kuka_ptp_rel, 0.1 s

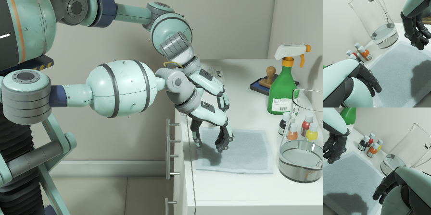R joints 85 -18 -93 55 -111 52 -150, 544 291 73, -1 1 -100, 65 76 0, 32, tips 15 24 124, 21 70 126, 4 70 125, -12 71 122. L joints 7 72 -11 131 38 -87 72, 446 405 63, 0 -1 -100, -86 -51 0, 33, tips 15 -23 125, 21 -71 125, 4 -71 125, -12 -71 122. Torso joints 342. Camera 1137 -483 765, -60 61 -52, 71 70 0

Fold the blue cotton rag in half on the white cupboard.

R: PTP_REL {A1 0.00, A2 -0.05, A3 -0.01, A4 -0.06, A5 0.01, A6 0.00, A7 -0.01}
R: GRIP(32.0)
L: PTP_REL {A1 -0.11, A2 0.07, A3 0.08, A4 -0.01, A5 0.03, A6 0.10, A7 0.02}
